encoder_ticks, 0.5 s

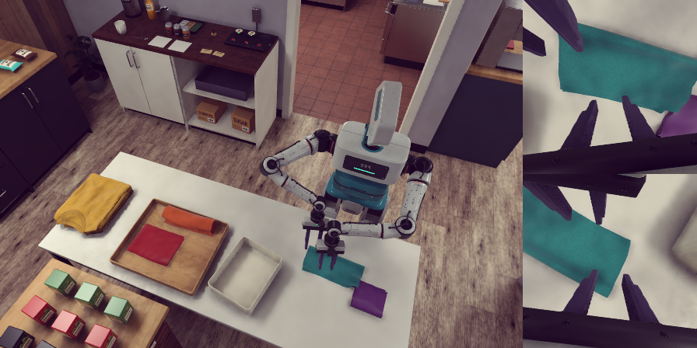R joints 90 39 -120 124 45 -63 82, 432 -130 53, 42 8 -91, 32 -95 7, 47. L joints 76 2 -91 75 62 -84 -83, 515 -33 66, 24 5 -97, -36 93 -4, 46. Torso joints 401. Base. Camera 1354 -13 1721, -59 -25 -77, -39 92 -1
3076,2487,684,3462,2558,1327,2982,47,2912,2074,1008,2907,2757,1093,1098,46,401,0,0,2048

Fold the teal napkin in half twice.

3010,2474,704,3495,2451,1231,3218,47,2909,1933,951,2762,2749,1163,933,46,400,0,0,2048
